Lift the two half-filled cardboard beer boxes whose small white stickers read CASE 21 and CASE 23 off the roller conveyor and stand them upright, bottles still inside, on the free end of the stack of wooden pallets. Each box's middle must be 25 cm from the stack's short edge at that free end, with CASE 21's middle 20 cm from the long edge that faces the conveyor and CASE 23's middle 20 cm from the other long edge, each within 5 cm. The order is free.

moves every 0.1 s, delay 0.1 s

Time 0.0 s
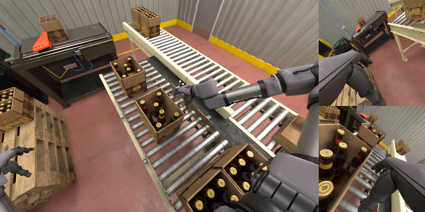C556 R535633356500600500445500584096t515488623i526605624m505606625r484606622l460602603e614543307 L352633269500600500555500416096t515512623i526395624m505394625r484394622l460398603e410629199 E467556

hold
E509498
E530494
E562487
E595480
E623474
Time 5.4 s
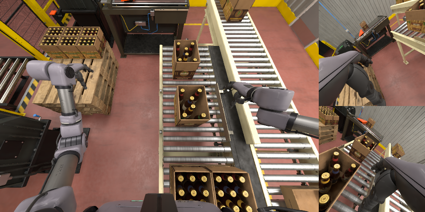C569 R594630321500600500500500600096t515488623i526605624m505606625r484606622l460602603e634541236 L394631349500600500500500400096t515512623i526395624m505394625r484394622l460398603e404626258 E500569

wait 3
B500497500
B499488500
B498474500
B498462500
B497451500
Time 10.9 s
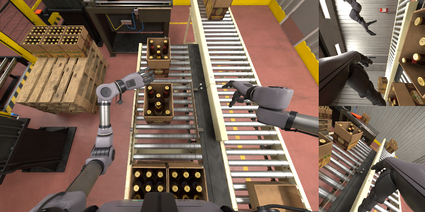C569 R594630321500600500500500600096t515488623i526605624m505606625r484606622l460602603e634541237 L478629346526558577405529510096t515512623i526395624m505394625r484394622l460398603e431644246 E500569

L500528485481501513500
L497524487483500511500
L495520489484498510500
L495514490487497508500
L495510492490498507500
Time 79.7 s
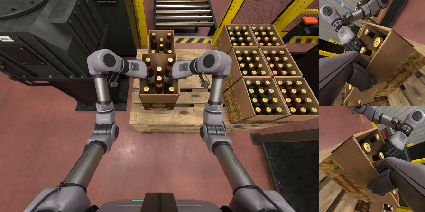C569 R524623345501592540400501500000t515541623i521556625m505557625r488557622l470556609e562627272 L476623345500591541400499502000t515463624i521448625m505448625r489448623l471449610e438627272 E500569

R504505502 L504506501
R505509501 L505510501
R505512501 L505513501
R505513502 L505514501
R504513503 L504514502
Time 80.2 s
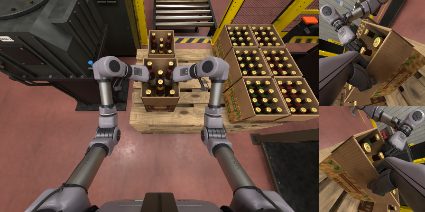C569 R526631344501592540400501500000t515541623i521556625m505557625r488557622l470556609e564631267 L478631344500591541400499502000t515463624i521448625m505448625r489448623l471449610e440631268 E500569

R503514503 L503515502
R502514503 L502515502
R502514502 L502514502
R502512503 L502513503
R502510503 L501512503
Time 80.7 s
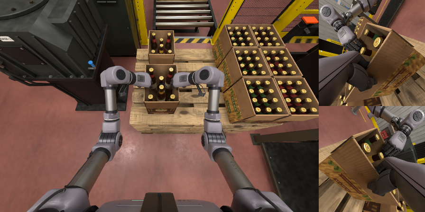C569 R528643344501592540400501499000t515541623i521556625m505557625r488557622l470556609e565635262 L479643344500591541400499502000t515463624i521448625m505448625r489448623l471449610e441636262 E500569

R501507504 L501508503
R500503504 L501503504
R500498504 L500499504
R500494504 L500495504
hold
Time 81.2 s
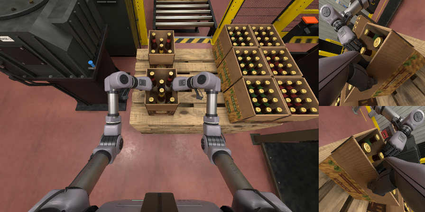C569 R528651344501592540400501499000t515541623i521556625m505557625r488557622l470556609e565638258 L480651344500591541400499502000t515463624i521448625m505448625r489448623l471449610e441638259 E500569

hold
hold
R500492505 L500492504
R500493505 L500494504
R500494505 L500495504
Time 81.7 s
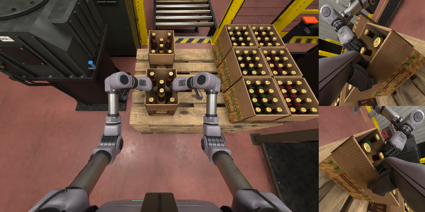C569 R528652344501592540400501499000t515541623i521556625m505557625r488557622l470556609e565638258 L480652344500591541400499502000t515463624i521448625m505448625r489448623l471449610e441638259 E500569

R500494504 L500495504
R500494504 L500495504
R500493505 L500494504
R501493505 L501494504
R501493505 L501494505
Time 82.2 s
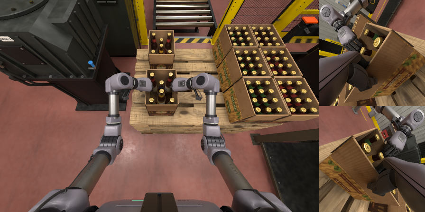C569 R528654344501592540400501499000t515541623i521556625m505557625r488557622l470556609e565638258 L479654344500591541400499502000t515463624i521448625m505448625r489448623l471449610e441638258 E500569

R500493504 L500494504
R500493503 L500494503
R500493502 L500494502
R500493501 L500494501
R500494501 L500494501
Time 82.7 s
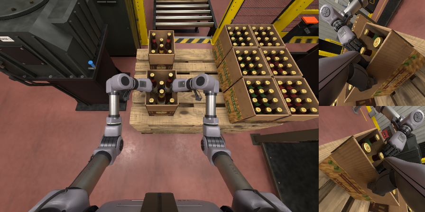C569 R528655344501591540400501499000t515541623i521556625m505557625r488557622l470556609e565638257 L480655344500591541400499502000t515463624i521448625m505448625r489448623l471449610e442639258 E500569

L500494500
R500494501
hold
hold
hold
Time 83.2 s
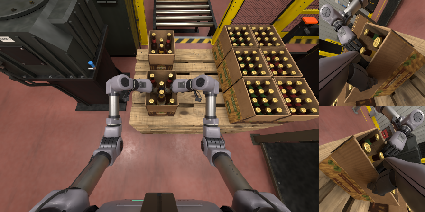C569 R528655343501591541400501499000t515541623i521556625m505557625r488557622l470556609e565639256 L480655343500591541400499502000t515463624i521448625m505448625r489449623l471449610e441639256 E500569

R500499503t502518493i499490496m500495498r500497499l500499500 L500500503t502480492i499511495m500506497r500504498l500502499
Rt500501500i500499500m500499500r500499500l500500501 Lt500501500i500501500m500501500r500501500l500501500
Rt500499500i500501500m500501500r500501500l500501500 L500499502i500499500m500499500r500499500l500499500
Ri500501500r500501500l500501500 Li500499500m500499500r500499500l500499500
Rt500500499m500501499r500501500l500501499 Lt500499500i500499500m500499500r500498500l500498500
Ri500501500m500501500r500502500l500502500 Lt500500499i500499500m500498500r500498500l500498500
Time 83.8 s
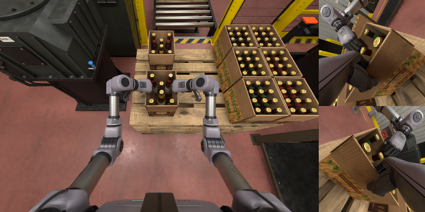C569 R528655344500591541400500500004t515539624i521558626m505558625r488558622l470557610e565639256 L480655344500591542400500501004t516466624i521447626m505447626r489448623l471449610e441639256 E500569

Rt500496500i500505500m500505500r500505500l499505500 Lt500504499i501495499m500494499r500495500l499495500
Rt500489500i501509499m500508500r499508500l499506500 Lt499507499i501489499m500490499r499492499l497487500
Rt500486501i501510500m500511501r499509500l499507500 Lt499510500i501487500m500488500r499489499l497487500
Rt500486501i501511500m500512501r499510500l498508500 Lt500510501i501488501m500488501r499487499l497486499
Rt500488500i501510500m500512500r499511500l498510500 Lt500510501i501489501m500489501l498492500
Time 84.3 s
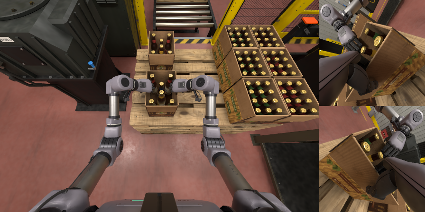C569 R528655344500591542400500500021t515530624i522566625m505566625r488566622l468564609e565639256 L480655344500591542400500501020t515472624i522437625m505437625r488439622l469437610e441639256 E500569

Rt500489500i501511500m500511500r499511500l497512500 Lt500510500i501489500m500489500r499489500l498490500
Rt500489500i501511500m500511500r499511500l497514500 Lt500510500i501489500m500489500r499488500l498490500
Rt500490500i501510500m500510500r499510500l498512500 Lt500511500i501489500m500489500r499487500l498490500
Rt500493500m500506500 Lt500509500i501491500m500491500r499490500l498492500
Rm500502500l499503500 Lt500505500
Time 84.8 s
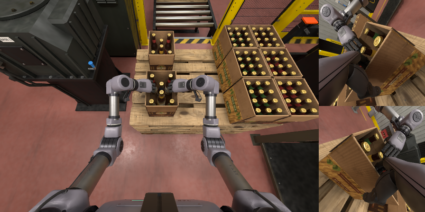C569 R528655344500591541400500500056t515512624i524583625m505584626r486583622l464583610e565639256 L480655344500591542400500501053t515488624i523420626m505420626r486420622l465421610e441639256 E500569

Lt500501500i500498500l499496500
Rm500499500 Lr500499500
L500499500
R500498500 L500497500
R501492500 L500492500
R501484500 L500484500
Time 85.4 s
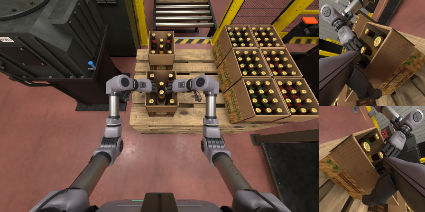C569 R528655344500591541400500500062t515508624i524585625m505586626r486586622l464586610e565639256 L480655344500591542400500501063t515492624i524415626m505414626r486415622l464414610e441639256 E500569

R500476501 L500475501
R500468501 L500467501
R501462501 L499462500
R502460500 L498461499
R504463499 L496464498
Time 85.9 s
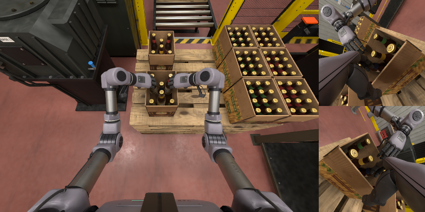C569 R528640344500591542400500500062t515508624i524585625m505586626r486586622l464586610e566635261 L479640344500591542400500501063t515492624i524415626m505414626r486415622l464414610e441636262 E500569

R506467498 L493467498
R509472498 L490472498
R513476497 L487476498
R517480496 L484481497
R521485495 L480485495
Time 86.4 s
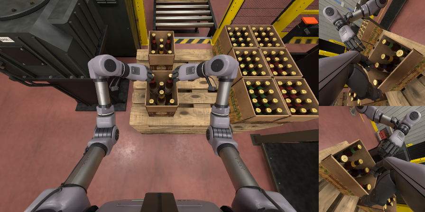C569 R533623343500591542400500500062t515508624i524585625m505586626r486586622l464586610e570629268 L475623343500591542400500501063t515492624i524415626m505414626r486415622l464414610e437629269 E500569

R523490494 L477489494
R525493493 L474493494
R523496494 L476496495
R520498496 L480498496
R514500498 L486500497
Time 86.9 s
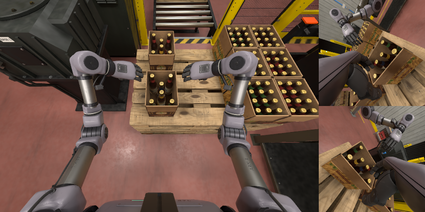C569 R545618340500591542400500500062t515508624i524586625m505586626r486586622l464586610e583625267 L462618340500591542400500501063t515492624i524415626m505414626r486415622l464414610e424627269 E500569

R508500499 L492501498
R503500499 L497500499
hold
hold
hold
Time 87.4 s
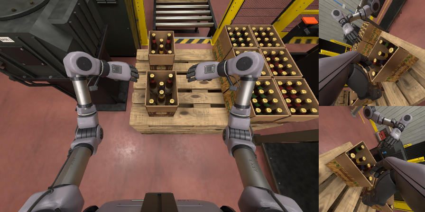C569 R549618339500591541400500500062t515508624i524586625m505586626r486586622l464586610e587625266 L458617339500591542400500501063t515492624i524415626m505414626r486415622l464414610e420626268 E500569

hold
R500500500
hold
hold
hold
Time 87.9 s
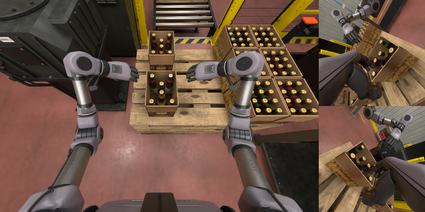C569 R549618339500591541400500500062t515508624i524586625m505586626r486586622l464586610e587625266 L458617339500591542400500501063t515492624i524415626m505414626r486415622l464414610e420626268 E500569

hold
hold
hold
hold
hold
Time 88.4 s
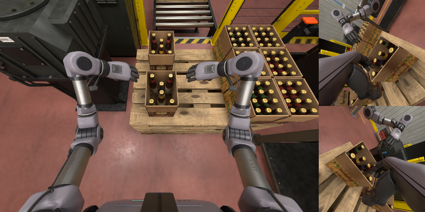C569 R549618339500591541400500500062t515508624i524586625m505586626r486586622l464586610e587625266 L458617339500591542400500501063t515492624i524415626m505414626r486415622l464414610e420626268 E500569

done
